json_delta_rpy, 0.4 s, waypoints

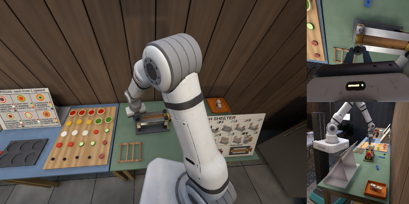R 376 346 164, 0 0 -100, 53 -85 0, 26. Base. Camera -1 166 810, 64 13 -76, 20 -98 0

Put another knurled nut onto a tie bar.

{"arm": {"position": {"x": 0.0, "y": 0.0, "z": -11.4}, "grip": 0.00}, "base": {"forward": 0.2, "left": 0.0, "turn_left": 0.0}}
